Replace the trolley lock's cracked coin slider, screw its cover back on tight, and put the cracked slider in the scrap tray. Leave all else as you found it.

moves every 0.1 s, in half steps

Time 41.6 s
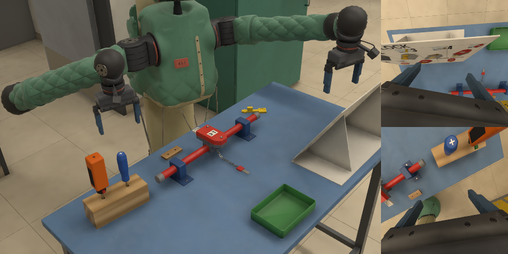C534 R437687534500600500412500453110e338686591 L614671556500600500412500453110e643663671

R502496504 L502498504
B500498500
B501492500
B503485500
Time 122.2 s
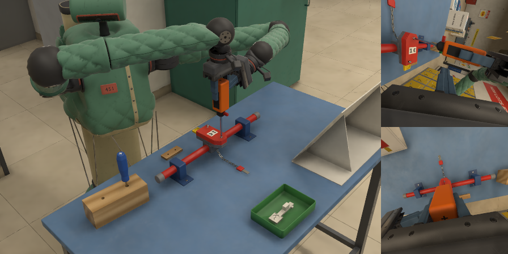C534 R518676557500600500428500430042e395627526 L520681576432530433479405479000e592691730

R496508502
hold
hold
hold
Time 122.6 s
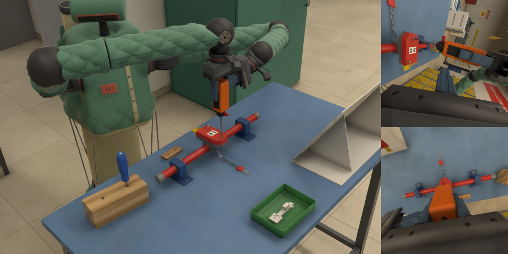C534 R518676557500600500428500430042e395627526 L520681576432530433479405479000e592691730

R499508503
hold
hold
hold
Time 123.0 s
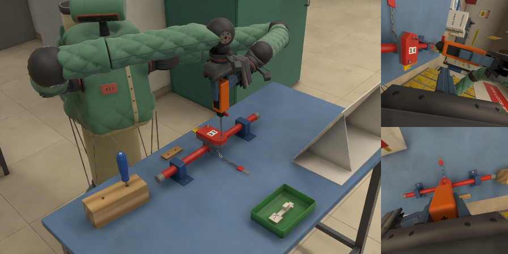C534 R518676557500600500428500430042e395627526 L520681576432530433479405479000e592691730

R496508502
hold
hold
hold
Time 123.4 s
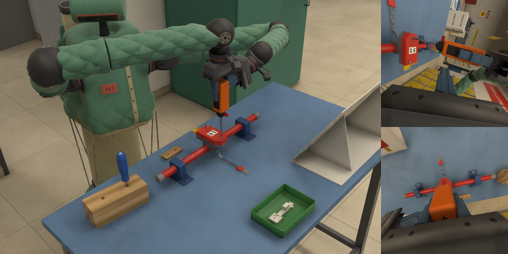C534 R518676557500600500428500430042e395627526 L520681576432530433479405479000e592691730

hold
hold
hold
R496508502
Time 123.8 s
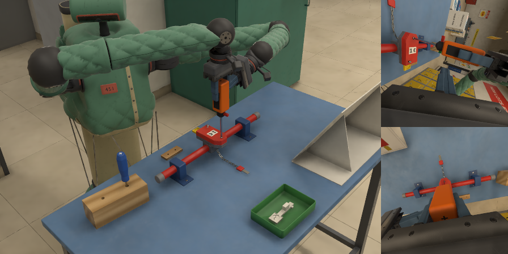C534 R518676557500600500430500429042e395627526 L520681576432530433479405479000e592691730

hold
hold
hold
R498502501502500499500
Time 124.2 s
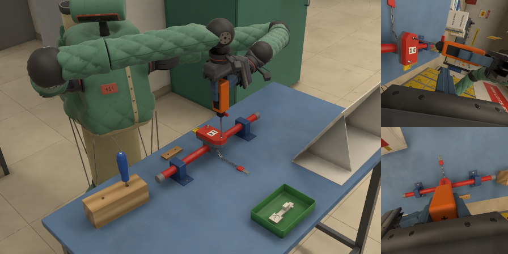C534 R518676557500600500430500429042e395627526 L520681576432530433479405479000e592691730

R497494503502496499500
R495482504502496499500
R491468510
R479466531502502499500e500486509
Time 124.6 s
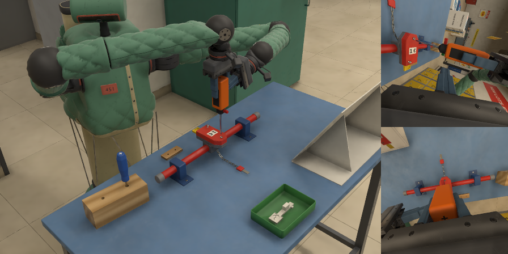C534 R517673559500600501431501428042e394627526 L520681575432530433479405479000e592691730

R467480549e495482509
R460490559498504501500
R459494562500504500500
R468498551500502500500
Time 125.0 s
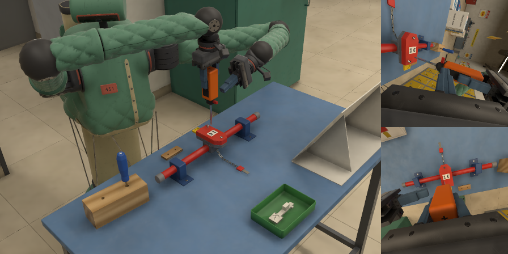C534 R509672571501600500429501429042e390622527 L520681576432530433479405479000e592691730

R476504535500502500500
R486508517
R492510506e508508499
R496510502e510508498
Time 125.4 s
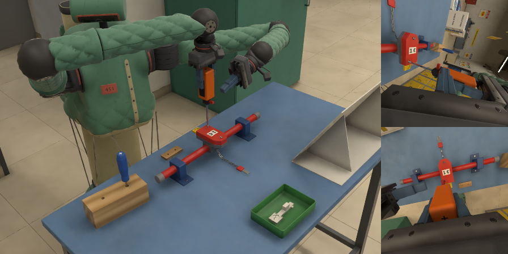C534 R506675575500600500429500430042e389622527 L520681575432530433479405479000e592692730

R498506501e512510497
Re512508497
hold
hold
hold
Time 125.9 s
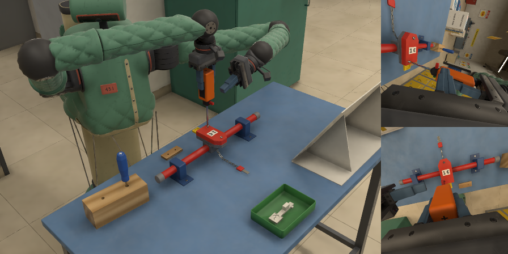C534 R507675574500600500429500430042e389622527 L520681576432530433479405479000e592691730

R496504502
R496508502
R498510501
R498510501
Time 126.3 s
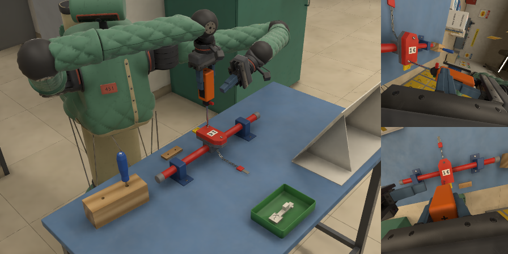C534 R506675575500600500429500430042e389622527 L520681576432530433479405479000e592691730

hold
hold
hold
hold
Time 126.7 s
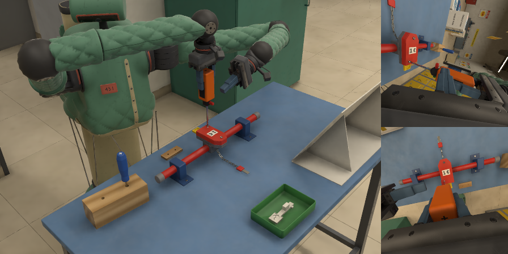C534 R507675575500600500429500430042e389622527 L520681576432530433479405479000e592691730

hold
hold
R498510501
hold
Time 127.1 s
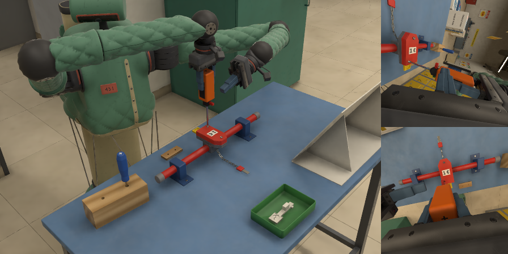C534 R507676574500600500429500430042e389622527 L520681576432530433479405479000e592691730

hold
hold
R496508502
hold
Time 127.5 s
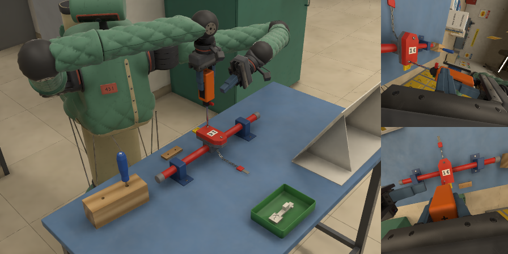C534 R506676575500600500429500430042e389622527 L520681576432530433479405479000e592691730

hold
R498508501
hold
hold
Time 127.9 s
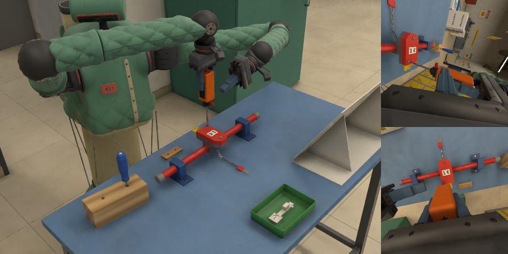C534 R507676575500600500429500430042e389622527 L520681576432530433479405479000e592691730

R496508502
hold
R498508501
R498508501
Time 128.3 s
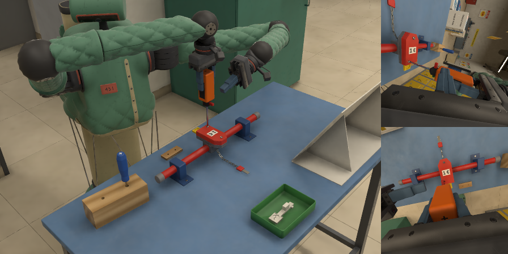C534 R507676575500600500429500430042e389622527 L520681576432530433479405479000e592691730

hold
hold
R496508502
hold
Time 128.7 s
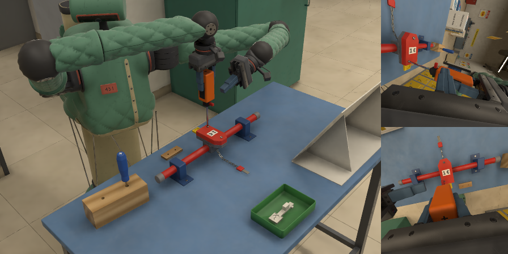C534 R506676575500600500429500430042e389622527 L520681576432530433479405479000e592691730

R498508501
R498508501
hold
hold
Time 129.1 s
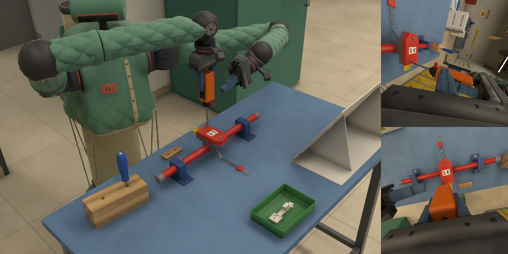C534 R507676575500600500429500430042e389623527 L520681576432530433479405479000e592691730

R496508502
hold
hold
R498508501
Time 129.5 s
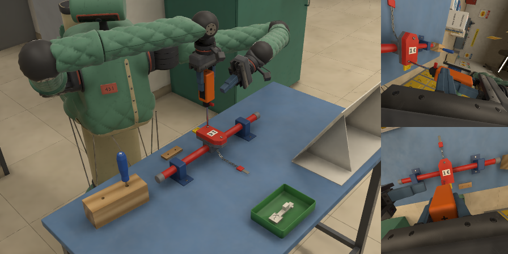C534 R507677575500600500430500428042e390623527 L520681576432530433479405479000e592691730

hold
hold
hold
R498504501502500499500
R496500502502498499500
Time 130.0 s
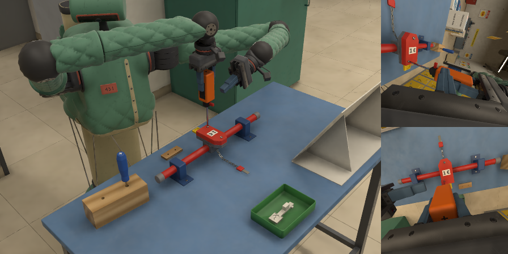C534 R507677575500600500430500428042e390623527 L520681576432530433479405479000e592691730

R496490502502498499500
R496480502
R496470502
R496468502e506492508
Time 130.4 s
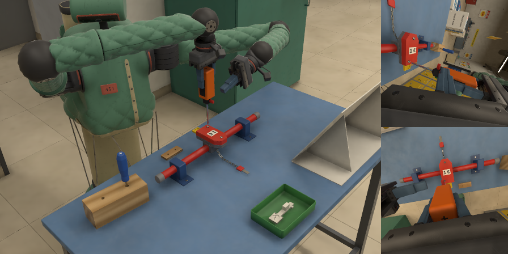C534 R507673574500600501431501428042e389623527 L520681576432530433479405479000e592691730

R496480502
hold
hold
hold
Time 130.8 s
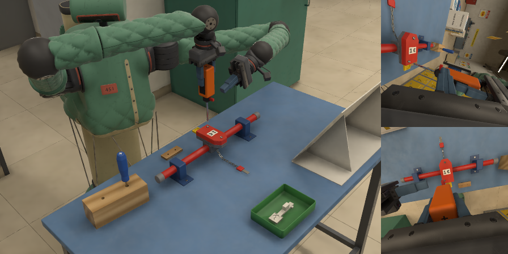C534 R507672574500600501431501428042e389621528 L520681575432530433479405479000e592692730

hold
hold
R478488485 L504482509510500489540
R459480466 L514466518520502480540
R440472448500502500500e445508480 L518456521523500477540
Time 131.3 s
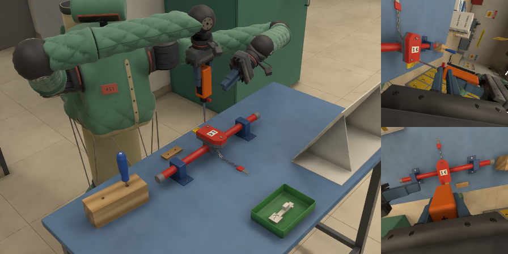C534 R504671572500600501431501428042e384622526 L521679577434537435474407474010e592690728

R430468435500504500500e433506481 L519456522524500474540
R427464434e431508482 L519456522524500474540
R429466433500502500500e434512483 L521458523523500477500
R429466433500504500500e434512485 L522458525523500477500
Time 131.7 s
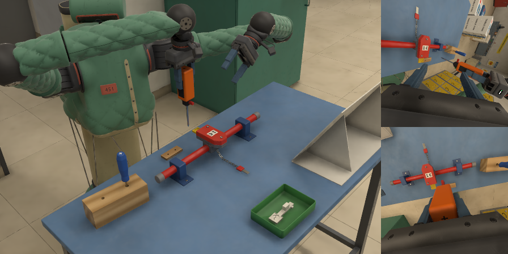C534 R490665558501600501430501429042e366623522 L526670582442559443458419458080e593685722

R426466432e432512489 L524456524524500474500
R427466434498504501500e437512491 L518460521521502478500e505468456
R427466434e440514492 L514468516516502482500e501472467
R426464432500504500500e438516494 L507478510510500489500e503484477
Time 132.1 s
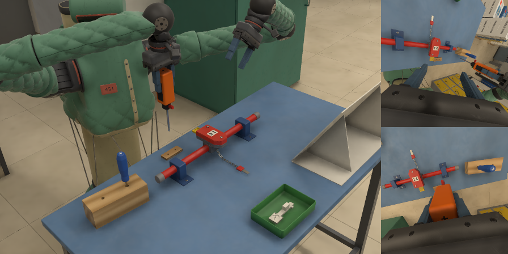C534 R472657540500600501427501431042e349624520 L532661587454577456445436446080e594678715

R426466432e439516496
R426466432500502500500e445516498
R429466433498504501500e449516498
R426466430e449518498 L499498503
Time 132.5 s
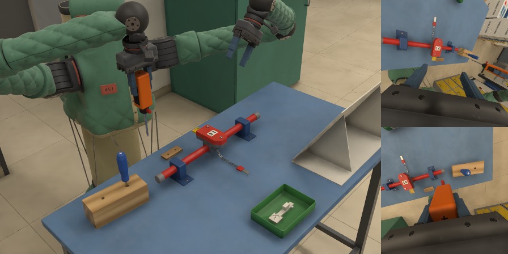C534 R457651525500600501426501433042e334627520 L532660587456579457444438444080e594677714

R424470431500504500500e450518500
R425478433e448504512
R423486429500504500500e447494519
R426504432e449510509
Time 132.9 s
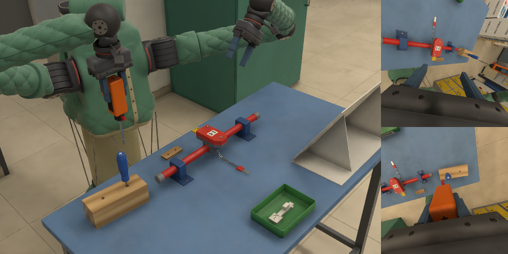C534 R441647509500600501424501435042e320628523 L532660587456579457444438444080e594678714

R431528437498504501500e455532496
R445558450500504500500e463544490
R460578463500504500500e468546488
R469584474e475546487
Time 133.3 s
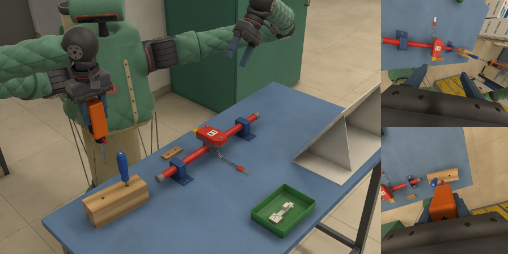C534 R429659497500600501422501437042e309637522 L532660587456579457444438444080e594677714

R474582481500502500500e479544487
R478566485500502500500e484538489
R484546489500502500500e494526492
R491520495
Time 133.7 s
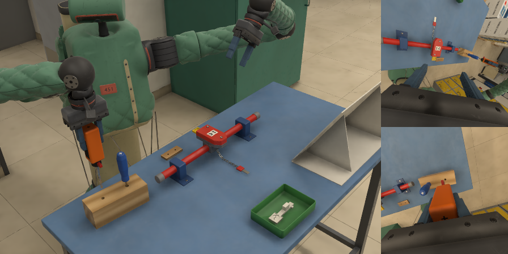C534 R425674493500600501421501438042e304644521 L532660587456579457444438444080e594678714

hold
hold
hold
hold
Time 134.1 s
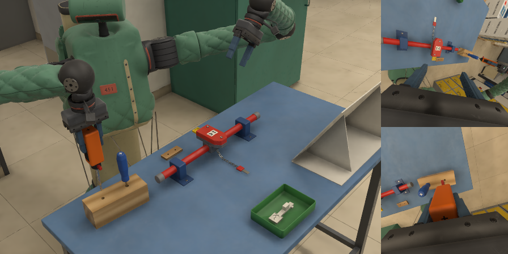C534 R425675493500600501421501439042e304644521 L532660587456579457444438444080e594678714

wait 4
R499496503
hold
hold
hold
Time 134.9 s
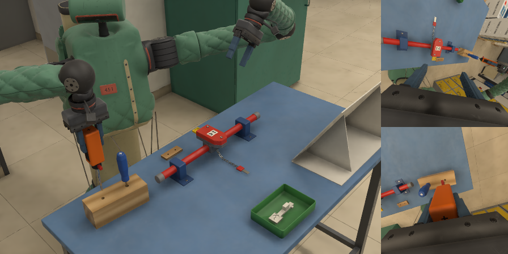C534 R425675493500600501421501439042e304644521 L532660587456579457444438444080e594678714

R496514500
R496532500497500499500
R497532499
R496522502
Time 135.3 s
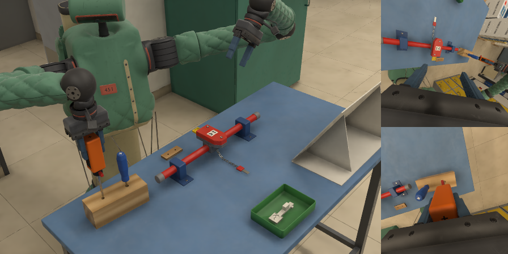C534 R425682493500600500421500439042e303647520 L532660587456579457444438444080e594678714

R496518502
R499522503e506508493
R499532503e506510493
R498544501e505518491
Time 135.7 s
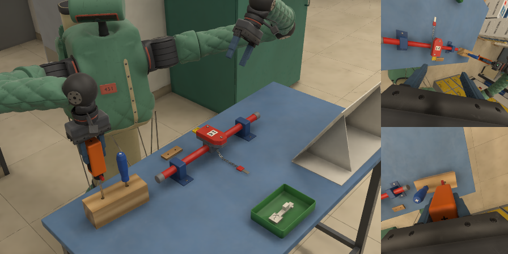C534 R425685493500600499421499438042e302648520 L532660588456579457444438445080e594677714

R497564499e501530488
R498578496e501536487
R497554497e500526491
R497512503e503508497
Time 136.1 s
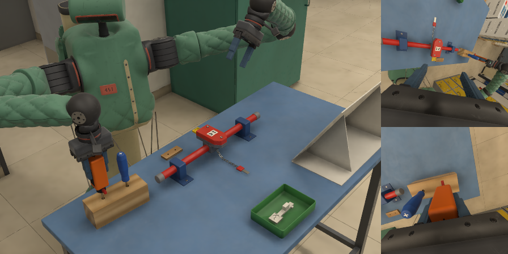C534 R425699492500600501421501439042e301653518 L532660586456579458444439444080e594678714

R497496508
hold
R498494501
hold
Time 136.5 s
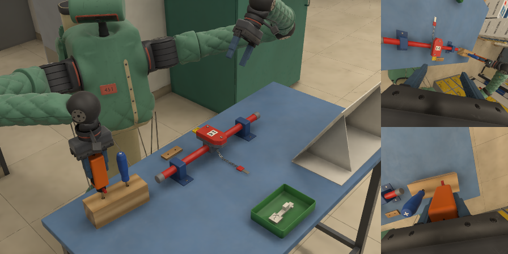C534 R425698493500600499421500439042e301653519 L532660587456579457444438444080e594678714

hold
hold
R496496502500500500533
hold
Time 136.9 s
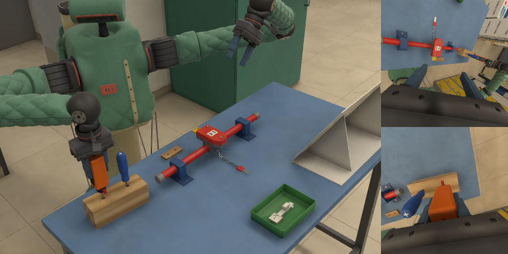C534 R425699493500600500421500439042e301653519 L532660587456579457444438444080e594678714

hold
hold
hold
hold
R498494501
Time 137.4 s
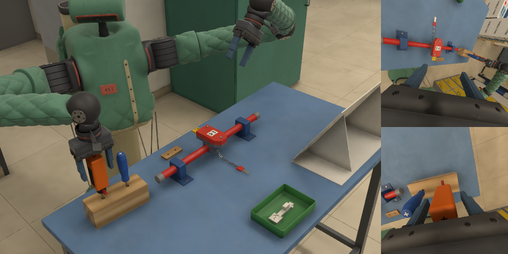C534 R425698493500600500421500439075e301653519 L532660587456579457444438444080e594678714

R498470501
R496442502
R497424503e512472503 L496496502
R494418507500500500515e513468505
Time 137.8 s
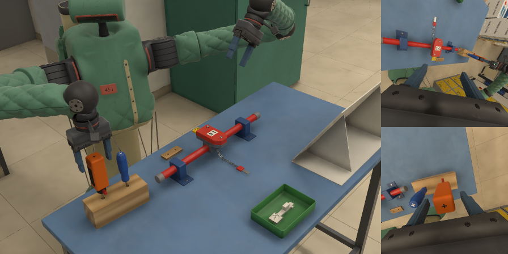C534 R425690493500600500421500439075e302650520 L532660587456579457444438444080e594677714

R483420521e500472511
R470430535e487482515
R468446536e484488514
R475464528
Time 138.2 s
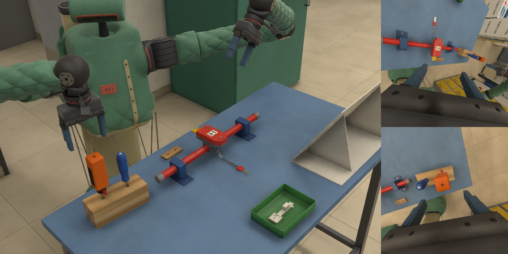C534 R420673499500600500421500439090e298644523 L532660587456579457444438444080e594678714

R486480517
R494494507502500499500
hold
R498498501
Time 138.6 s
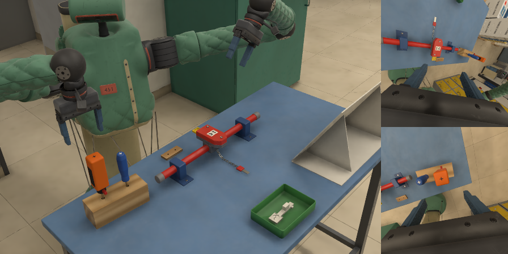C534 R419671501501600500421501439090e297644524 L532660587456579457444438444080e594678714

hold
hold
hold
hold
